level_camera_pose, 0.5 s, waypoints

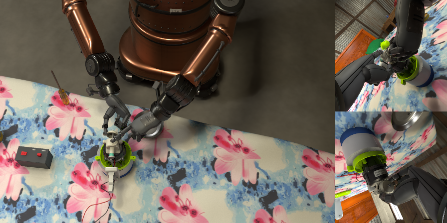R -160 1099 480, -24 13 -96, 86 48 -15, 20, tips 13 17 104, 13 63 105, 5 38 54, -9 36 48. L -89 1116 478, -22 96 -18, 80 28 53, 5, tips 19 -60 89, 23 -121 81, 4 -34 54, -8 -32 49. Camera 1273, 1 89 45, 100 -1 0
R460775370476513404586548485020t500500500i500500500m500500500r500500500 L478779369478596482580528553005t500500500i500500500m500500500r500500500

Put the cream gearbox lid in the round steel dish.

R460775371476513404586548485005t500505499i501493499 L478780370479596483580527553003i500503503
